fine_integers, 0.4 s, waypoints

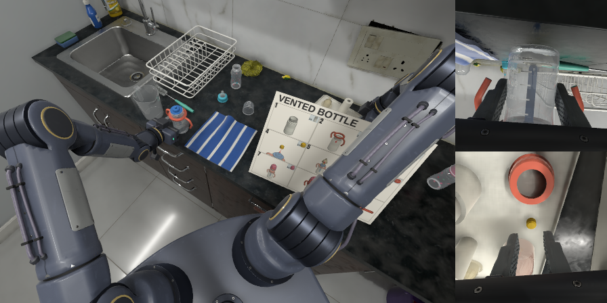R 302 -643 75, 20 14 -97, -58 82 0, 29. L 604 -65 51, 55 -75 -37, 80 60 0, 56. Base. Head -23 59. Camera 35 -28 716, 47 -20 -86, -39 -92 0
30172,-64257,7471,-8806,27709,1061,2933,60388,-6465,5070,9004,17909,-6093,5604,0,0,0,-3984,10291

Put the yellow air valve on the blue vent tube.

31387,-63402,2548,-8808,27715,1056,2933,60332,-6520,4906,9035,17949,-6081,4608,11,9,3,-3958,10277
